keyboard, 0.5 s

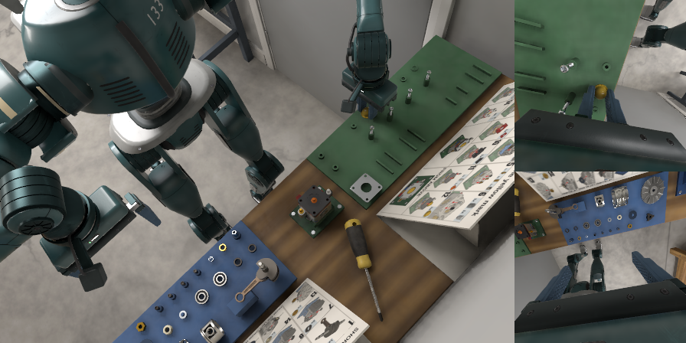R -333 590 162, 0 100 0, -74 0 -67, 110. L 81 862 525, 0 100 0, -67 0 74, 21. Base. Camera 888, -18 89 41, 98 20 0

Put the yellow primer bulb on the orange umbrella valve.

L> a19 r51 s35 x9
